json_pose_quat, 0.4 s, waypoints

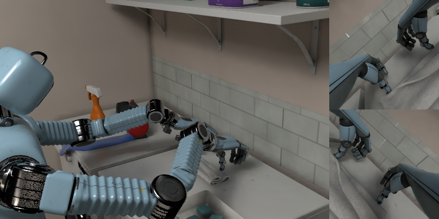R 759 -5 42, 8 1 -100, 97 22 8, 44, tips 16 59 127, 25 119 127, 6 120 127, -11 120 122, -28 122 106. L 757 153 42, 8 -1 -100, -97 22 -8, 44, tips 16 -59 128, 25 -119 127, 7 -119 127, -11 -120 123, -28 -123 106. Camera 22 -982 695, 43 84 -34, 88 -47 -6
{"right": {"position": [0.759, -0.005, 0.042], "rotation": [0.028, 0.625, 0.780, 0.028], "gripper": 0.044, "thumb": [0.016, 0.059, 0.127], "index": [0.025, 0.119, 0.127], "middle": [0.006, 0.120, 0.127], "ring": [-0.011, 0.120, 0.122], "little": [-0.028, 0.122, 0.106]}, "left": {"position": [0.757, 0.153, 0.042], "rotation": [0.027, -0.626, 0.779, -0.029], "gripper": 0.044, "thumb": [0.016, -0.059, 0.128], "index": [0.025, -0.119, 0.127], "middle": [0.007, -0.119, 0.127], "ring": [-0.011, -0.120, 0.123], "little": [-0.028, -0.123, 0.106]}}

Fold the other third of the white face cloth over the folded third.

{"right": {"position": [0.775, -0.005, 0.060], "rotation": [0.029, 0.625, 0.780, 0.030], "gripper": 0.043, "thumb": [0.017, 0.059, 0.127], "middle": [0.007, 0.120, 0.127], "ring": [-0.011, 0.121, 0.123], "little": [-0.028, 0.123, 0.106]}, "left": {"position": [0.773, 0.152, 0.058], "rotation": [0.028, -0.626, 0.779, -0.030], "index": [0.026, -0.119, 0.128]}}
